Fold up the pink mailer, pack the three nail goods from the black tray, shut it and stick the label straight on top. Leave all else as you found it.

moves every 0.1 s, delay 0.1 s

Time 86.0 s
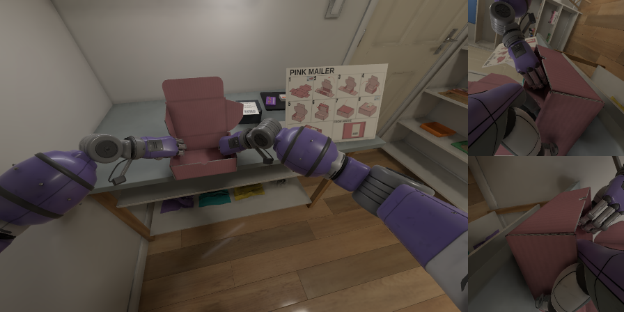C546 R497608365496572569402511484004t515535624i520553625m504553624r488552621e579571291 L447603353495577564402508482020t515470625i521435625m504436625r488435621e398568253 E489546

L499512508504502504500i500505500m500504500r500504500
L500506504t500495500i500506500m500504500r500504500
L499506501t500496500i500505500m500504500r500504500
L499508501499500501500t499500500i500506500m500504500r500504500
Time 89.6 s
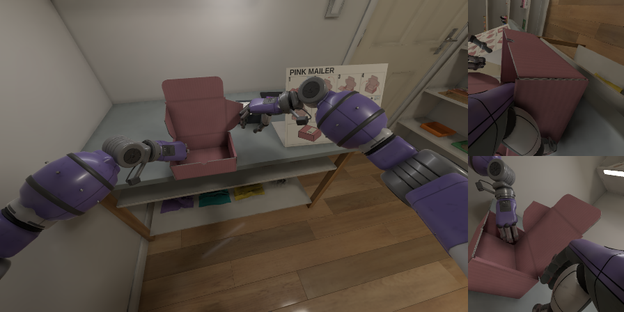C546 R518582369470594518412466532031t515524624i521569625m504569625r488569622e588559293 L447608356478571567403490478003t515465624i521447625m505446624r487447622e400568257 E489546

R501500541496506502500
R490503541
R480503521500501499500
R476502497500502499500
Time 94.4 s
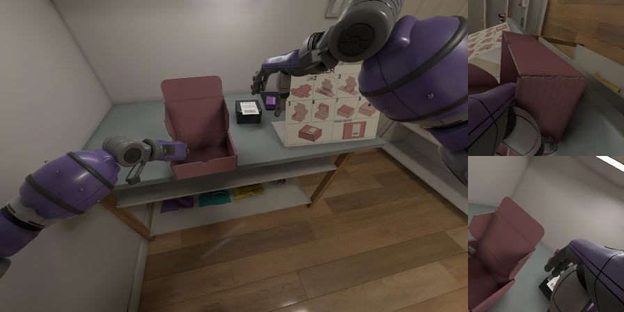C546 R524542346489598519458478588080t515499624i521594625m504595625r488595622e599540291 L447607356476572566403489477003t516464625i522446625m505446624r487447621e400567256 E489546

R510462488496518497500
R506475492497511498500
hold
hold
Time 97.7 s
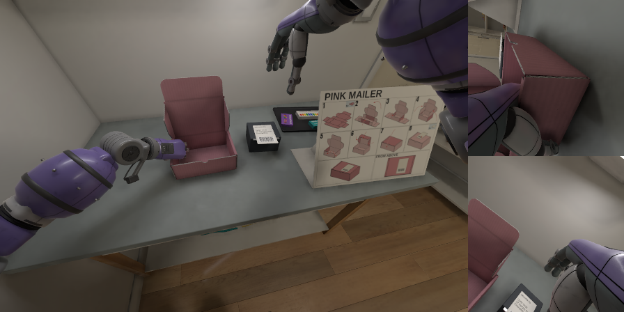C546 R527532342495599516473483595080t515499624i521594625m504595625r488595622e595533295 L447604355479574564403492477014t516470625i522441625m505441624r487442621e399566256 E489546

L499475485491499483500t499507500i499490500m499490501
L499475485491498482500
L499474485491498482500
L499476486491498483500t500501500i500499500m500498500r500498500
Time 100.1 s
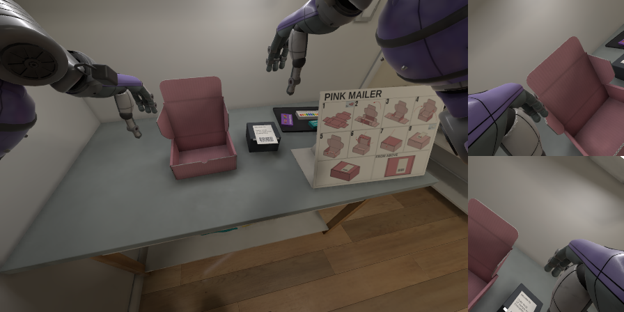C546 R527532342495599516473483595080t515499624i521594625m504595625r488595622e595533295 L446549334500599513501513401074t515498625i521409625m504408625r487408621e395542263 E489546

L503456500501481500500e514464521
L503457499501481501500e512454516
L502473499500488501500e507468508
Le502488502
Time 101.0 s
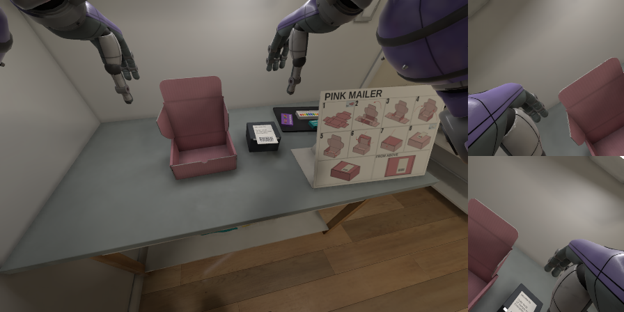C546 R527531342495599517473483595080t515499624i521594625m504595625r488595622e595533295 L447532334496599513526514404074t515498625i521409625m504408625r487408621e399527270 E489546

hold
L500499499
hold
hold
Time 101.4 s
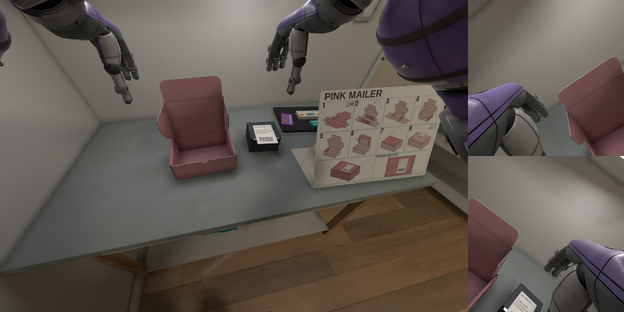C546 R527531342495599516473483595080t515499624i521594625m504595625r488595622e595533295 L447532333496599513526514404074t515498625i521409625m504408625r487408621e399526270 E489546

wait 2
B501497499
B503494498
B504491496
B506488495
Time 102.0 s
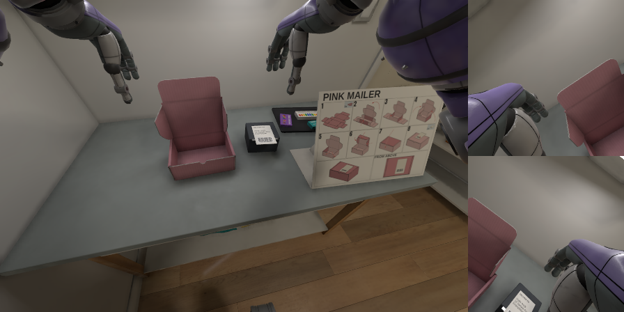C546 R527531342495599517473483595080t515499624i521594625m504595625r488595622e595533295 L447532334496599513525514404074t515498625i521409625m504408625r487408621e399526270 E489546

B508485494
B509482492
B510480491
B512477490
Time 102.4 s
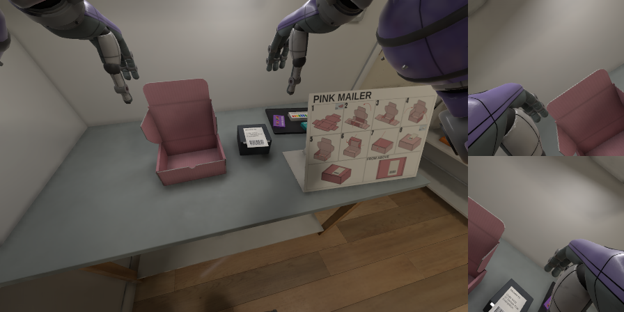C546 R527531342495599517473483595080t515499624i521594625m504595625r488595622e595533295 L447532334496599513525514404074t515498625i521409625m504408625r487408621e400526270 E489546

B513475490
B514472488
B516470487
B517468486
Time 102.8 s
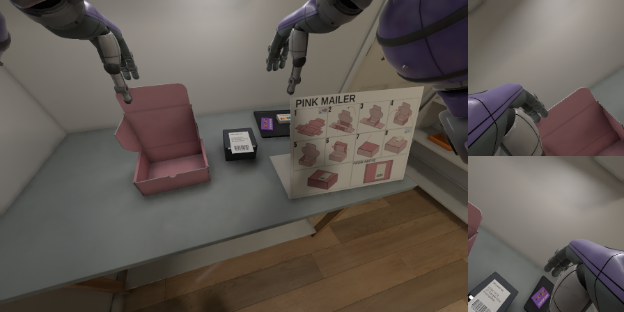C546 R527531342495599517473483595080t515499624i521594625m504595625r488595622e595533295 L447532334496599513525514404074t515498625i521409625m504408625r487408621e399526270 E489546

B517466486
B518465485
B519463484
B519462484
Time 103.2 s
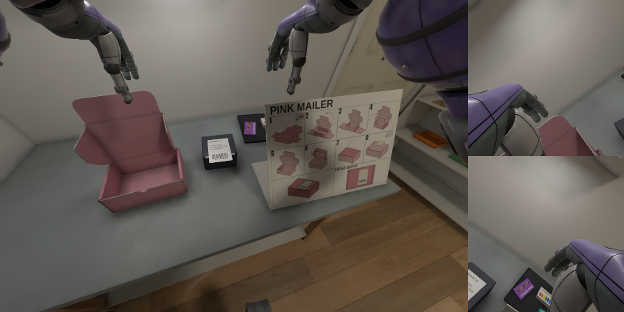C546 R527531342495599517473483595080t515499624i521594625m504595625r488595622e593533294 L447532333496599513525514404074t515498625i521409625m504408625r487408621e397526268 E489546

B520461484
B520460484
B520460483
B520460483
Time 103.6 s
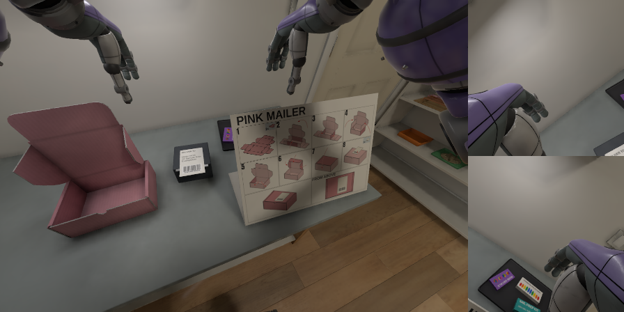C546 R527531342495599516473483595080t515499624i521594625m504595625r488595622e595533295 L447532333496599513526514404074t515498625i521409625m504408625r487408621e399526270 E489546

B521459482
B521459483
B520460483
B520461484
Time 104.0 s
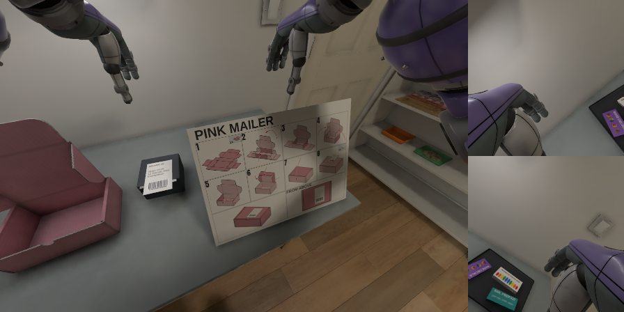C546 R527532342495599516473483595080t515499624i521594625m504595625r488595622e595533295 L447532333496599513526514404074t515498625i521409625m504408625r487408621e399526270 E489546

B520461484
B519462484
B518464484
B517466485
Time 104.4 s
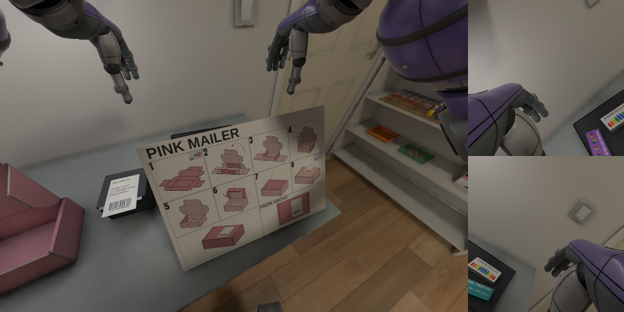C546 R527532342495599516473483595080t515499624i521594625m504595625r488595622e595533294 L447532333496599513525514404074t515498625i521409625m504408625r487408621e399526270 E489546

B517467486
B516469487
B515472488
B513474489
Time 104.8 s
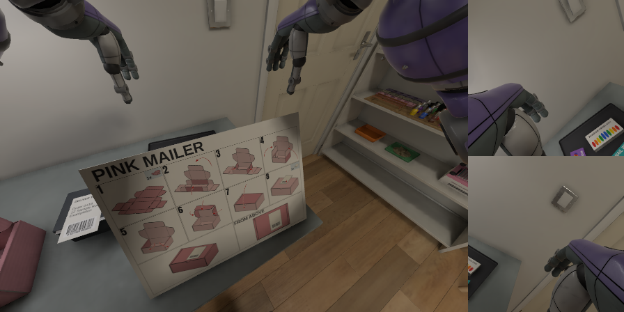C546 R527532342495599516473483595080t515499624i521594625m504595625r488595622e594533294 L447532333496599513525514404074t515498625i521409625m504408625r487408621e399526269 E489546

B512476490
B511479491
B510482492
B508484493
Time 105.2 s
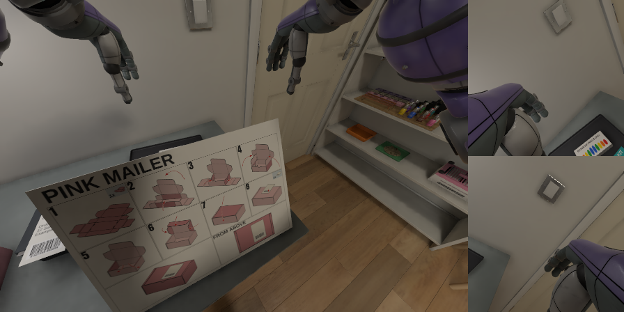C546 R527531342495599516473483595080t515499624i521594625m504595625r488595622e594533294 L447532333496599513526514404074t515498625i521409625m504408625r487408621e398526269 E489546

B507487495
B505490496
B504493497
B502496498
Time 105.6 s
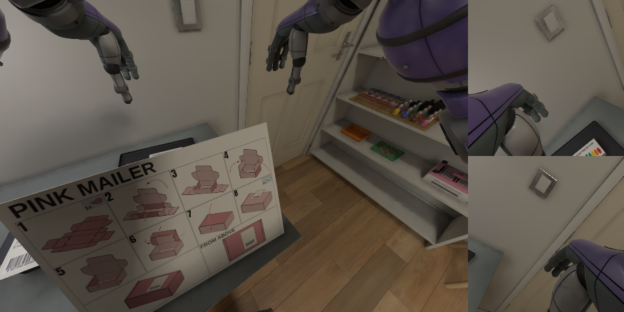C546 R527532342495599516473483595080t515499624i521594625m504595625r488595622e595533295 L447532333496599513526514404074t515498625i521409625m504408625r487408621e399526270 E489546

hold
hold
hold
hold
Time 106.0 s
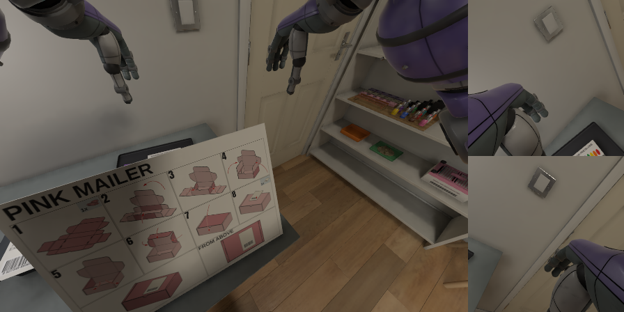C546 R527531342495599516473483595080t515499624i521594625m504595625r488595622e595533295 L447532333496599513525514404074t515498625i521409625m504408625r487408621e399526270 E489546

hold
E506500
E526498
E557495
E591491
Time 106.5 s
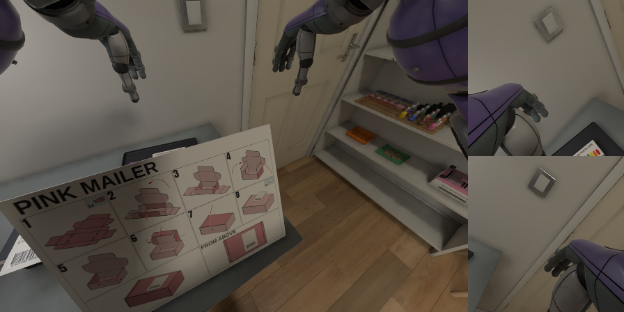C546 R537532339497599517482483597080t515499624i521594625m504595625r488595622e600533286 L456532338497599514517514402074t515498625i521409625m504408625r487408621e404527279 E494545

E619489
E637487
E643486
E634487
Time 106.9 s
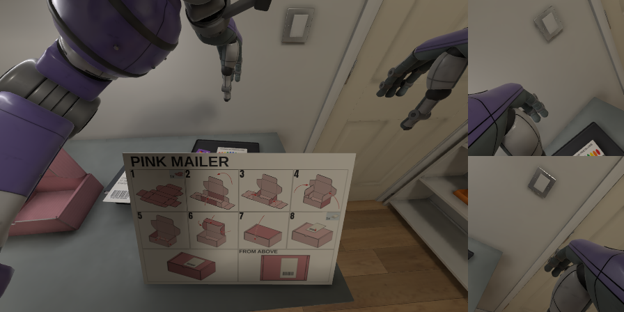C543 R588533304506599516534483592080t515499624i521594625m504595625r488595622e615534226 L518533344505599513464514408074t515498625i521409625m504408625r487408621e442528321 E525542

E612489
E578493
hold
hold
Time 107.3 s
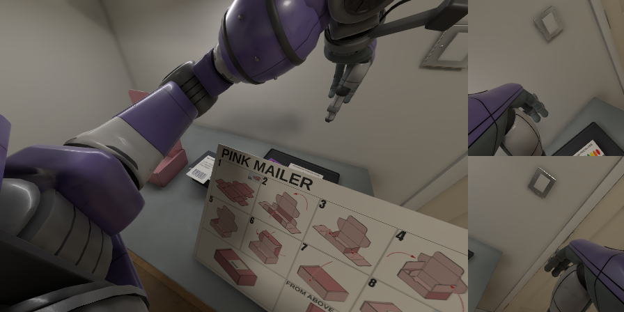C541 R611533262512599512568483571080t515499624i521594625m504595625r488595622e604535180 L562534327509599510430514429074t515498625i521409625m504408625r487408621e483528336 E548540

hold
hold
hold
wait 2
Le498494500
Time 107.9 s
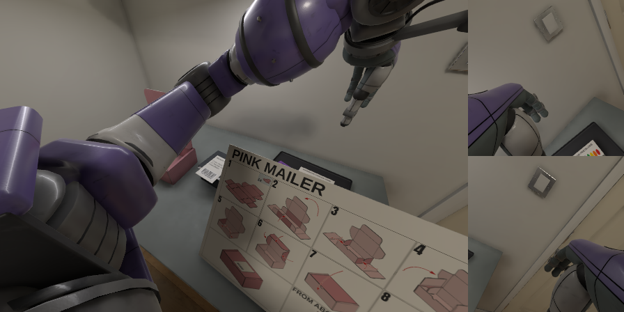C541 R611533261512599512569483570080t515499624i521594625m504595625r488595622e604535179 L563534326510599510430514430074t515498625i521409625m504408625r487408621e485528336 E549540

Le491483501
Re500500500 Le484474501
Le481469500
Le484470498
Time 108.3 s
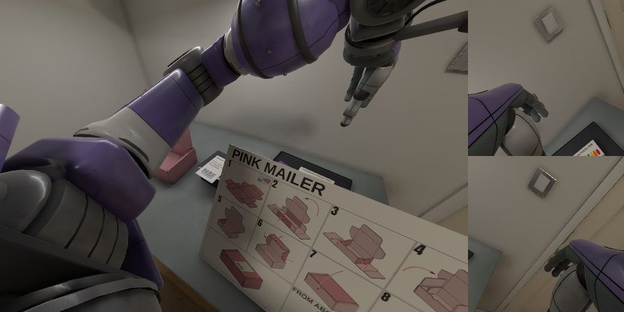C541 R611533261512599512569483570080t515499624i521594625m504595625r488595622e604535179 L563534326509599510430514430074t515498625i521409625m504408625r487408621e479519336 E549540

Le485470496
Le486472495
Le488472493
Le489471491
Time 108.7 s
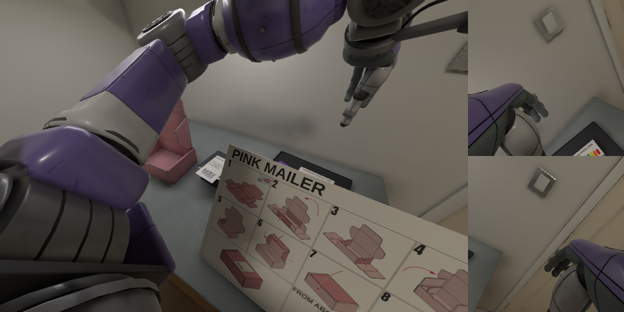C541 R611533261512599512569483570080t515499624i521594625m504595625r488595622e604535178 L563534326509599510430514430074t515498625i521409625m504408625r487408621e473507334 E549540

Le490472490
Le491473489
Le492472487
Le493471484
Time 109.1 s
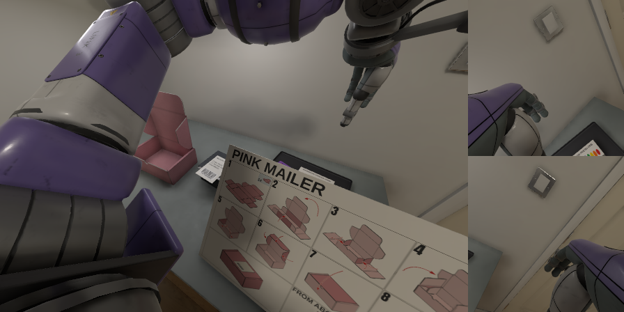C541 R611534261512599512569483570080t515499624i521594625m504595625r488595622e604535178 L563534326510599510430514430074t515498625i521409625m504408625r487408621e469495329 E549540

Le495479488
hold
hold
hold
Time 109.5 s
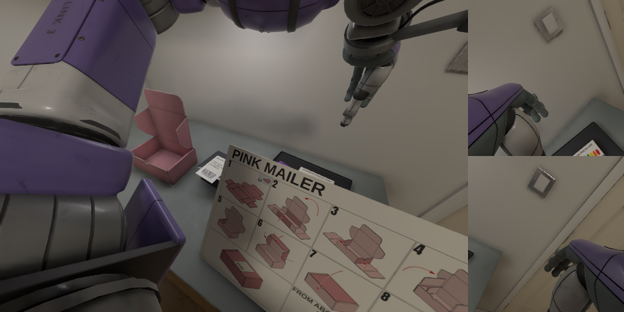C541 R611534261512599512569483570080t515499624i521594625m504595625r488595622e603535178 L563534326510599510430514430074t515498625i521409625m504408625r487408621e468489326 E549540

hold
L507519511499499501500e509518510
L513539522497498503500e517535518
L516550527496498504500e519543519
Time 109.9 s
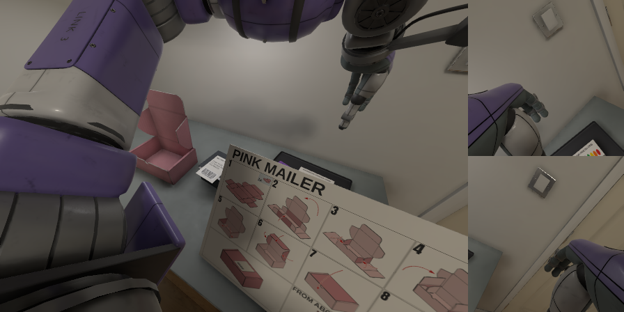C540 R611533261512598512569483570080t515499624i521594625m504595625r488595622e604535179 L566542331507599508430511429074t515498625i521409625m504408625r487408621e472496330 E549540

L516549526496498503500e518536513
L516549525496497503500e517529508
L516548525497497502500e519523504
L514549523498498502500e517523503
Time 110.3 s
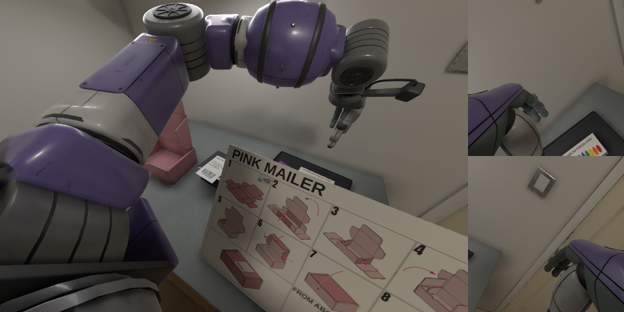C540 R611533261512599512569483570080t515499624i521594625m504595625r488595622e604535179 L573562341502600502433503426074t515498625i521409625m504408625r487408621e480509334 E549540

L512551519498498502500e516523502
L508553512e514525502
L504554506e510525502
L501556502500500500500e507527501
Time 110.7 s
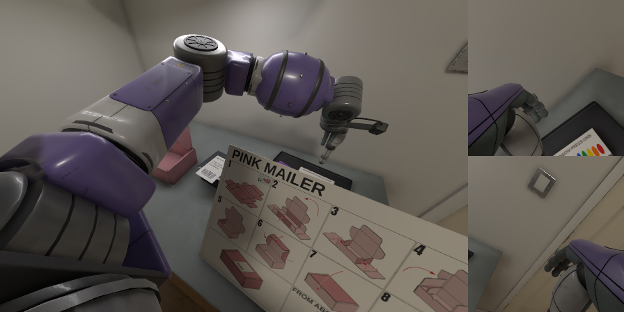C540 R611533261512599512569483570080t515499624i521594625m504595625r488595622e603534179 L576584347500600500434500425074t515498625i521409625m504408625r487408621e486519334 E549540

L500552500e506526501
L500532500e504515500
hold
L500500500500500499500
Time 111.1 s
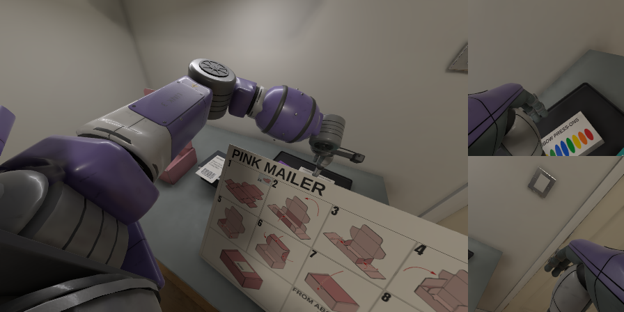C541 R611533261512599512569483570080t515499624i521594625m504595625r488595622e603534179 L576599347500600500434500425074t515498625i521409625m504408625r487408621e488527334 E549540

hold
L500502500
L501513500
L501525500
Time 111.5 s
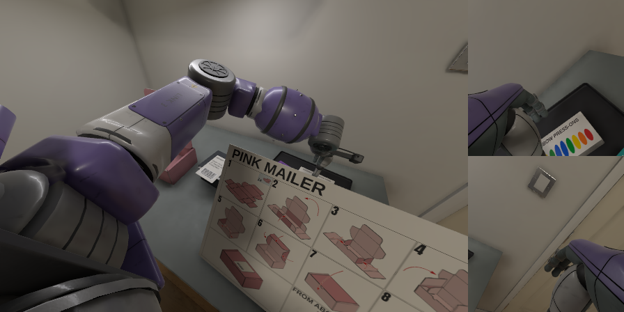C540 R611533261512599512569483570080t515499624i521594625m504595625r488595622e604535179 L577603347500600500434500425074t515498625i521409625m504408625r487408621e488528335 E549540

L500528500
L500521500500501500500
L500512500
hold
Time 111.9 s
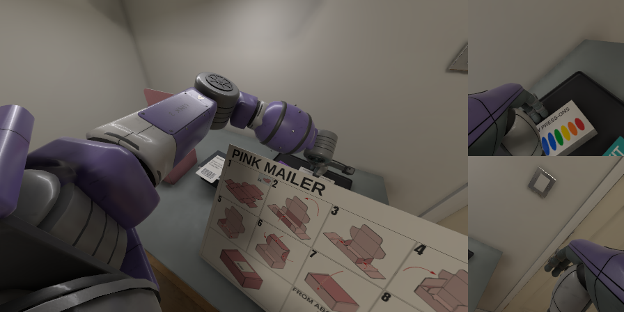C541 R611533261512599512569483570080t515499624i521594625m504595625r488595622e604535179 L576610347500600500433500425074t515498625i521409625m504409625r487408621e490533334 E549540

hold
Lt500499500i500502500m500503501r500503500
Lt500494500i500508500m500509501r500509500
Lt500490500i500512500m500512501r500512500
Lt500490500i500512500m500512500r500512500
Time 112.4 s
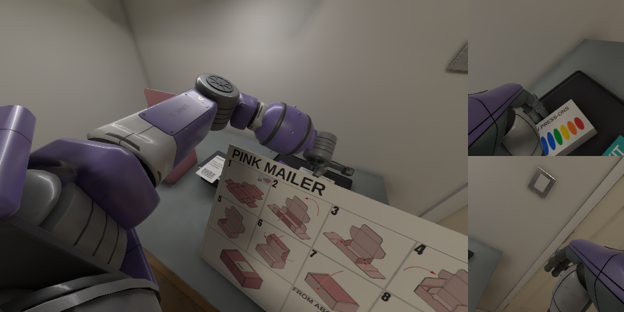C541 R611533261512599512569483570080t515499624i521594625m504595625r488595622e604535179 L577610347500600500433500425067t515495625i521413626m504412626r487413622e490533334 E549540

Lt500491500i500505500m500507500r500505500
Lt500498500m500506500r500505500
Lt500495499i500504499m500501499r500504500
Lt501481497i499513498m500505498
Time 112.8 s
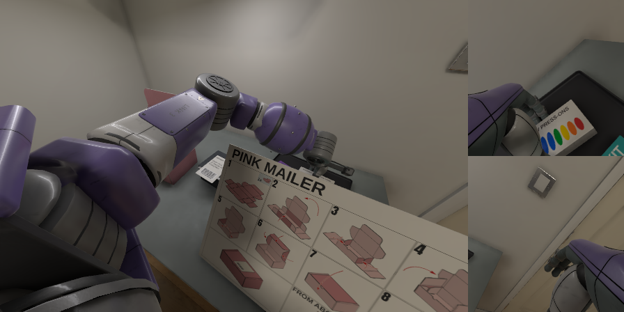C540 R611533261512599512569483570080t515499624i521594625m504595625r488595622e604535179 L577610347500600500433500425054t515489625i521420626m504421626r487422622e490533334 E549540

Lt502467493i499520497m500509498r500504499
Lt503463491i499520496m500509498r500505499
Lt502463490i500523495m501512498
Lt502467492i500521496m501511498
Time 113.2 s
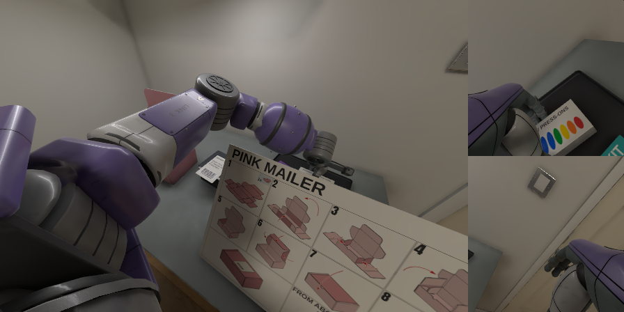C540 R611533261512599512569483570080t515499624i521594625m504595625r488595622e604535179 L577610347500600500433500425049t516486624i521422625m504422625r487423621e490533334 E549540

Lt500476496i500516498m500508499r501503500
Lt500479497i499515498m500507499
Lt500481497i499513498m500506499
L499498500t499489499i500509499m500504500r500502500
L495479502e494485502
L490460505t499483498i500511499m500505499e486474504
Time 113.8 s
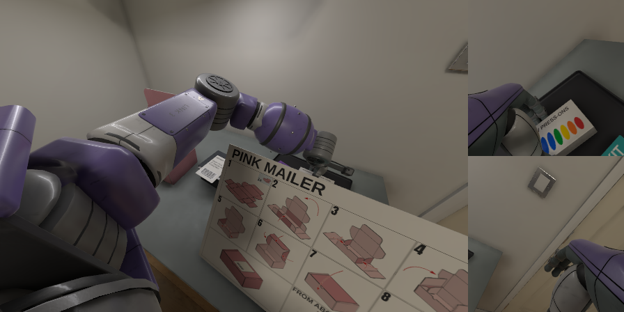C541 R611534261512599512569483570080t515499624i521594625m504595625r488595622e603535178 L576607347500600500433500425051t515489625i521423626m504423626r488424622e488531334 E549540

L479459509500499500500t500478496i500512498m500506498r500503499
L468471512500498500500t501476496i500513498
L458480517500497500500
L452488519499497500500
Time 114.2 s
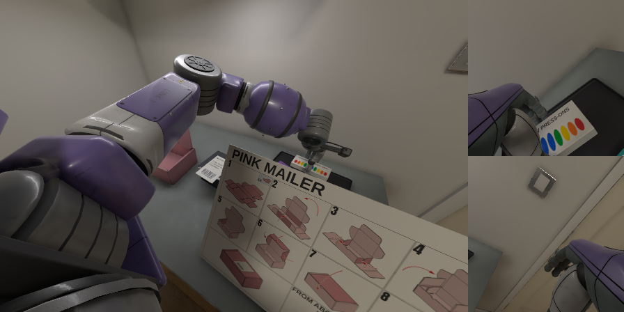C541 R611534261512599512569483570080t515499624i521594625m504595625r488595622e603535178 L566594352501600500435501424050t515488624i521423626m504423625r487424621e474524338 E549540

Re500499500 L449492519499497501500e450497502
L448492519500497501500e450498499
L449493519500497501500e450500495
L449493518499497501500e453504493
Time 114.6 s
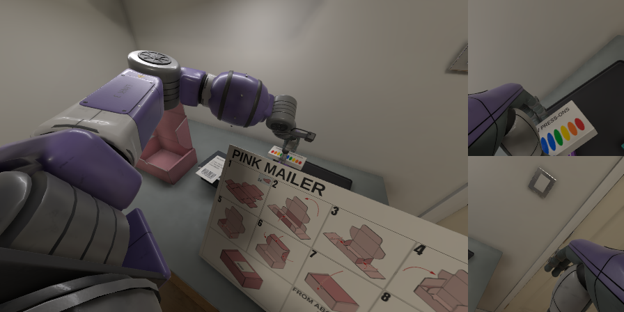C541 R611534261512598512569483570080t515499624i521594625m504595625r488595622e604535178 L544591360500600500438500421050t515488624i521423626m504423625r487424621e452524338 E549540

L449494516499496501500e452506489
L448494515499496501500e454508487
L446496513498496501500e455511483
L447495512498496502500
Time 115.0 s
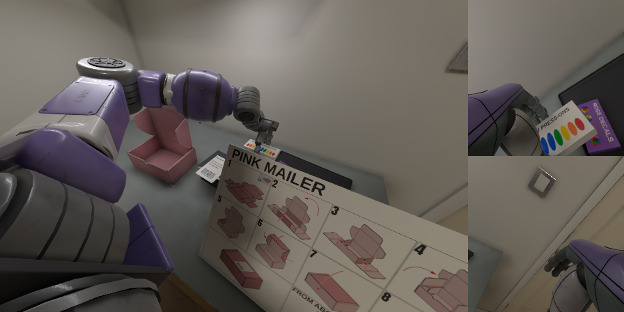C541 R611533261512599512569483570080t515499624i521594625m504595625r488595622e603534178 L522588367500600499443499418050t515488624i521423626m504423625r487424621e432527332 E549540

L445496511497496502500
L448496508497496502500
L449497501497496502500
L452497493496497503500
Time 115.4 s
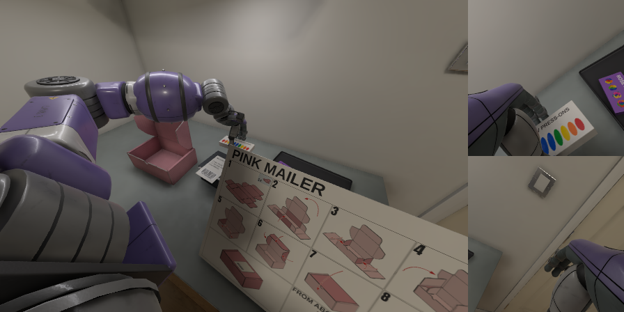C541 R611534261512599512569483570080t515499624i521594625m504595625r488595622e603534178 L499586371497600495448494415050t515488624i521423626m504423625r487424621e415533322 E549540

L457497481495498503500e472519473
L460498472495499504500
L464499465494500504500
L464500461493500504500
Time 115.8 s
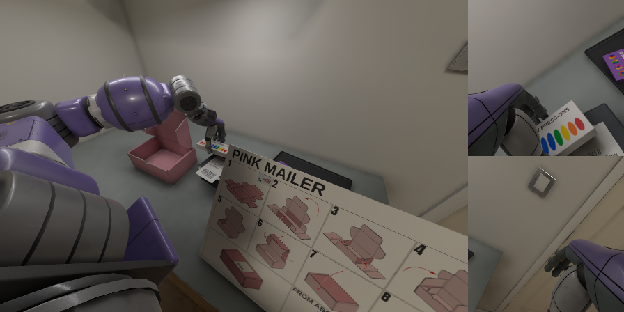C541 R611533261512599512569483570080t515499624i521594625m504595625r488595622e603534178 L478585359493599487450485414050t515488624i521423626m504423625r487424621e403541310 E549540

L462500463493500504500e479518465
L458500467494500504500e480519461
L456500476496500503500e482514460
L452501484497500502500e484513458
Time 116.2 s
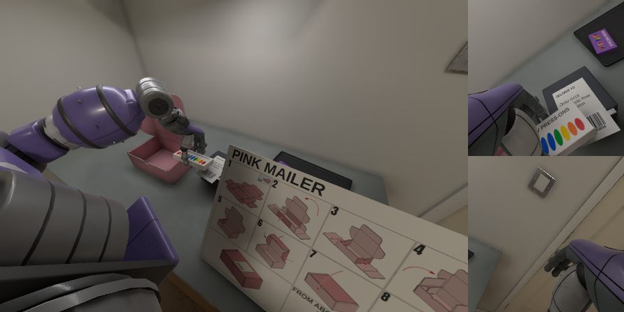C541 R611534261512599512569483570080t515499624i521594625m504595625r488595622e604535178 L463585347489597481451478416050t515488624i521423626m504423625r487424621e394549293 E549540

L449501497e488510463
L450501510500500500500e493506473
L451501519501500499500e496504482
L453501524502500499500e498503490
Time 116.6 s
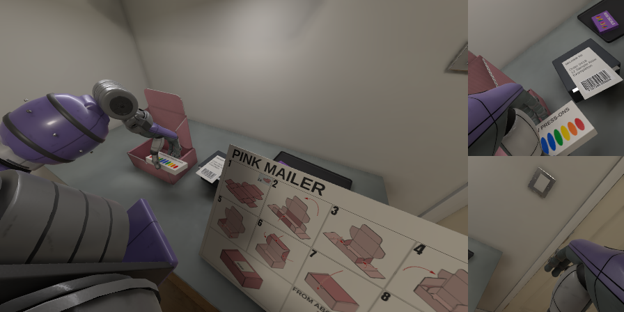C541 R611533261512599512569483570080t515499624i521594625m504595625r488595622e604534178 L442585347489597480451477416050t515488624i521423626m504423625r487424621e390552280 E549540

L463503528505500498500e500505496
L475506532509500496500e503509501
L489511537513500494500e503507503
L501513537514500493500e502502505
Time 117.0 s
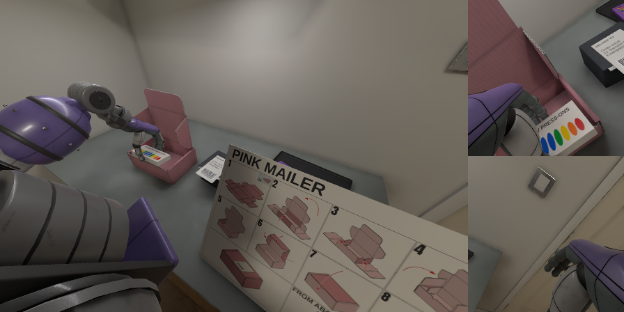C541 R611533261512599512569483570080t515499624i521594625m504595625r488595622e604534178 L428587360494599489450487414050t515488624i521423626m504423625r487424621e391555280 E549540

L504509524510500495500e501501503
hold
hold
L501500500
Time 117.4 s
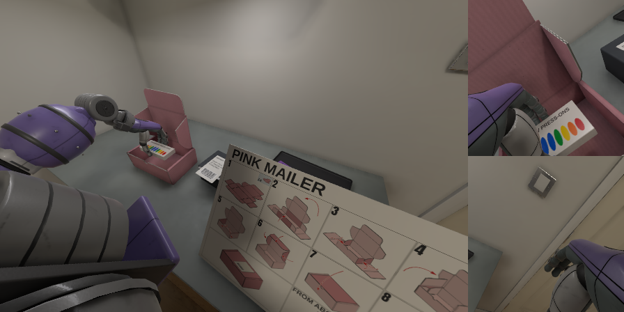C541 R611533261512599512569483570080t515499624i521594625m504595625r488595622e603534178 L429590369500600500450500414050t515488624i521423626m504423625r487424621e391555281 E549540

L501503501
L503518503e498493500
L504533505e499494503
L504539506e502502505
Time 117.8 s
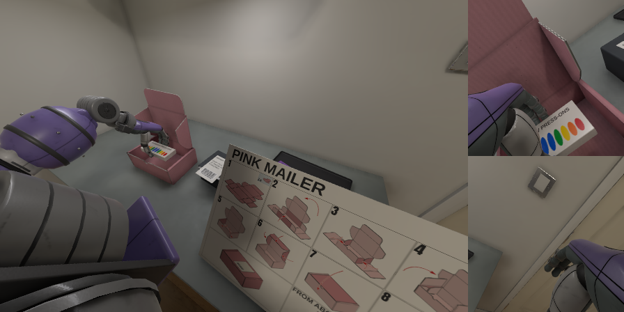C541 R611533261512599512569483570080t515499624i521594625m504595625r488595622e603534178 L429596370500600500450500414050t515488624i521423626m504423625r487424621e390553281 E549540

L504536506
L503527504
L501518501t501483498i499510498m501504499r500502500
L500509500t500494500i500503500m500501500r500501500
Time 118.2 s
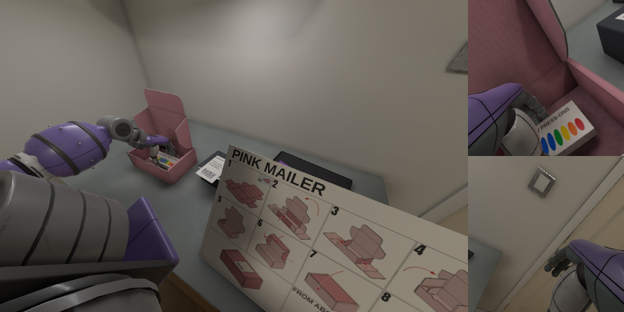C541 R611533261512599512569483570080t515499624i521594625m504595625r488595622e603534178 L431609372500600500450500414050t515488624i521423626m504423625r487424621e392555283 E549540

L500503500t500501500i500499500m500499500r500499500
Lt500501500i500499500r500499500
Lt500501500i500498500m500498500r500498500
Lt500501500i500497500m500497500r500497500
Lt500504500i500492500m500493500r500492500
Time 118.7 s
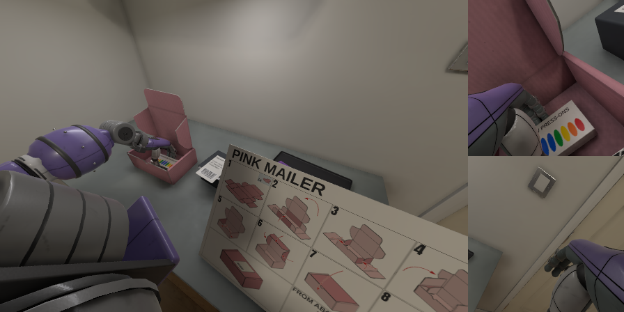C541 R611533261512599512569483570080t515499624i521594625m504595625r488595622e603534178 L431610372500600500450500414055t515491625i521421626m504421625r487422622e392555283 E549540

Lt500506500i500489500m500492500r500491500
Lt500504500i500489500
Lt500500499i500494499m500495500
Lt500498500i500501500
